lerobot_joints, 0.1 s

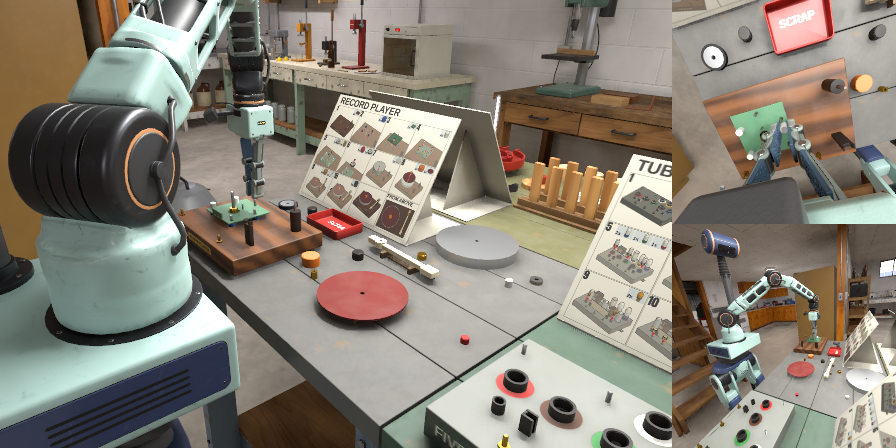R joints -37 52 21 73 -19 59 61, 426 462 118, -1 0 -100, 0 -100 0, 13. Torso joints 440. Base. Camera -65 -474 487, 56 73 -40, 79 -61 0
{"j1.pos": -36.9, "j2.pos": 51.8, "j3.pos": 21.4, "j4.pos": 72.9, "j5.pos": -19.2, "j6.pos": 59.2, "j7.pos": 60.6, "grip.pos": 9, "t1.pos": 440.3, "forward.pos": 0.0, "left.pos": 0.0, "turn_left.pos": 0.0}

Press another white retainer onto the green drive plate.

{"j1.pos": -37.2, "j2.pos": 52.2, "j3.pos": 21.3, "j4.pos": 72.3, "j5.pos": -19.2, "j6.pos": 59.0, "j7.pos": 60.7, "grip.pos": 0, "t1.pos": 440.3, "forward.pos": -0.1, "left.pos": 0.2, "turn_left.pos": 0.0}
